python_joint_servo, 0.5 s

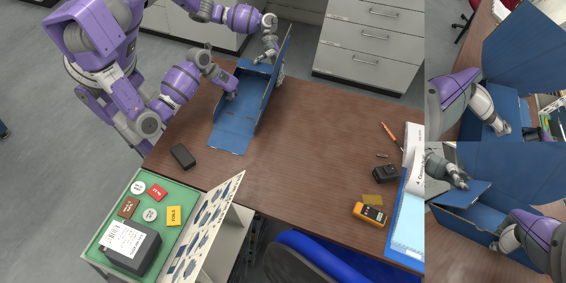R joints 52 9 -68 114 2 -90 72, 360 122 783, -12 23 -96, 99 9 -10, 0, tips 15 38 124, 20 50 125, 5 52 125, -12 50 121. L joints 32 38 3 79 99 -74 25, 464 250 812, -16 -97 -19, -86 4 51, 96, tips 18 10 122, 21 -107 124, 4 -115 124, -14 -122 115. Torso joints 409. Base. Camera 768 -764 1771, -29 52 -80, 90 44 -4
right.servo_j([0.902, 0.149, -1.183, 1.986, 0.031, -1.576, 1.253])
right.gripper.move(0.000)
right.move_thumb(0.015, 0.038, 0.124)
right.move_index(0.020, 0.050, 0.125)
right.move_middle(0.005, 0.052, 0.125)
right.move_ring(-0.012, 0.050, 0.121)
left.servo_j([0.564, 0.656, 0.050, 1.376, 1.730, -1.283, 0.435])
left.gripper.move(0.096)
left.move_thumb(0.018, 0.010, 0.122)
left.move_index(0.021, -0.107, 0.124)
left.move_middle(0.004, -0.115, 0.124)
left.move_ring(-0.014, -0.122, 0.115)
torso.move(0.409)
base.move(0.000, 0.000, 0.000)

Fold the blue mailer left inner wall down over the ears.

right.servo_j([0.899, 0.146, -1.187, 1.976, 0.027, -1.570, 1.256])
right.gripper.move(0.001)
right.move_thumb(0.020, 0.067, 0.111)
right.move_index(0.019, 0.031, 0.116)
right.move_middle(0.004, 0.050, 0.124)
right.move_ring(-0.011, 0.045, 0.118)
left.servo_j([0.483, 0.648, 0.094, 1.462, 1.695, -1.195, 0.425])
left.move_thumb(0.014, 0.010, 0.122)
